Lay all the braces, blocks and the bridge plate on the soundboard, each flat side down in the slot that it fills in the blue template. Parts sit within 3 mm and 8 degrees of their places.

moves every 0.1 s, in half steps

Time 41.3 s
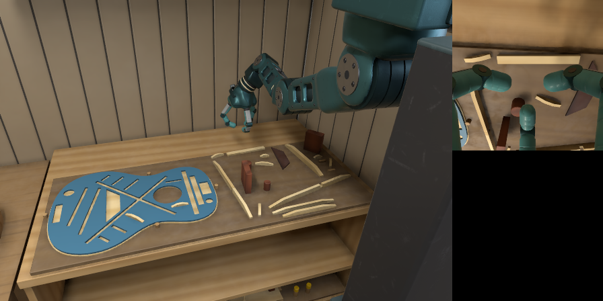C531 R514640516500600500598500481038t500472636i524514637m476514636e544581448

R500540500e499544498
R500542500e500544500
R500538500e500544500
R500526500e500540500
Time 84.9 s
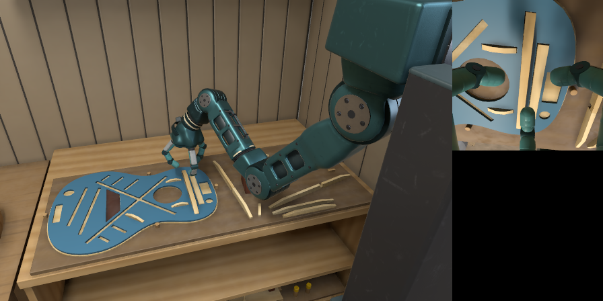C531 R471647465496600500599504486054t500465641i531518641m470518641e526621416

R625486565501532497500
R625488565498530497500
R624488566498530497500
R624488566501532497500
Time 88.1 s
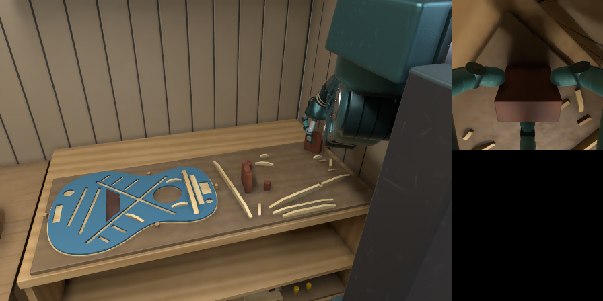C531 R583652522500600500544500410054t500465641i531518641m469518641e575602442

hold
Rt500502497i497499496m502499496
Rt500509496i493496496m507496496
Rt500503499i499500500m501500500
Rt500501499i498499500m502499500
Rt500497500i497498499m503498499
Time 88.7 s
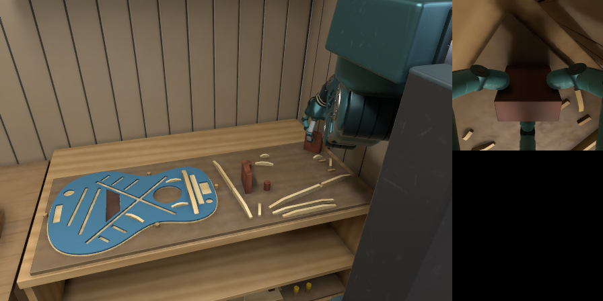C531 R583652522500600500544500410046t500469638i527516639m473516639e575602442

Rt500504498i493496498m507496498
Rt500502498i499499498m501499498
Rt500503498i499499498m501499498
Rt500504498i497498497m504498496
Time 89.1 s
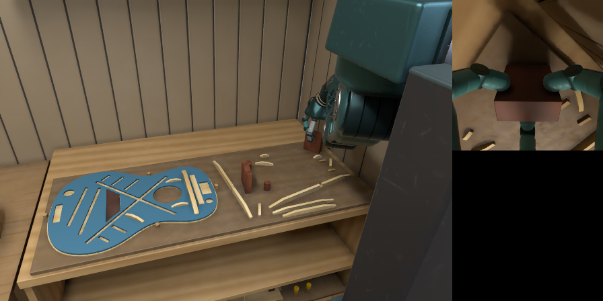C531 R583652522500600500544500410040t500471636i524514636m475514637e575602442

Rt500505498i495497497m506496496
hold
Rt500504498i494497497m507496497
Rt500504499i495497498
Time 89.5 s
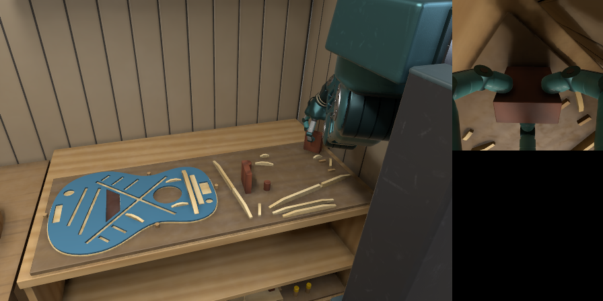C531 R583652522500600500544500410036t500474635i522512635m476514636e575602442

R500496500
R500492500
R500484500
R500480500
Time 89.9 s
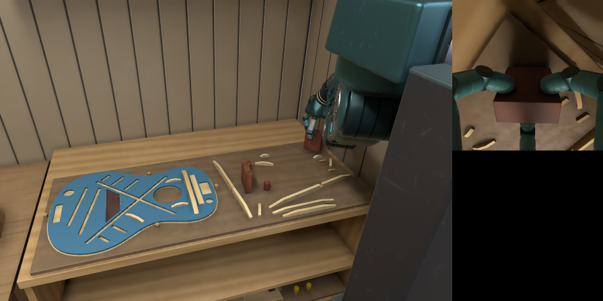C531 R583650522500600500544500410035t500475635i521512635m475514636e575602442

R499474498
R499472498
R500482500
hold
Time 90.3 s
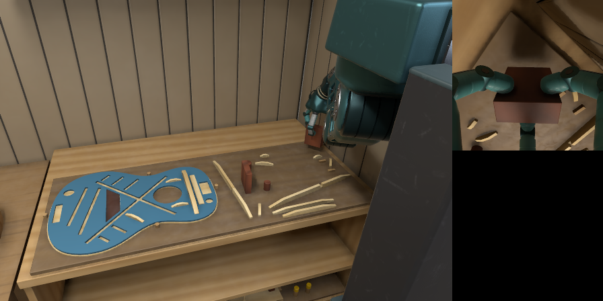C531 R583645522500600500544500410035t500475635i521512635m475514636e576601443

hold
R480492493501494497500
R458484487506486494500
R446486482513462486500
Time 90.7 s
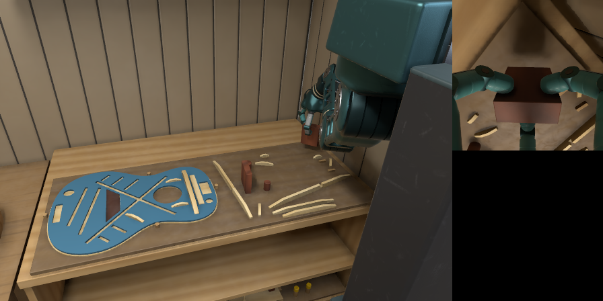C531 R578643520503600504552501414035t500475635i521512635m475514636e573604441

R445488480520438475500
R443490476525424468500
R445490475528418464500
R448492476527416462500
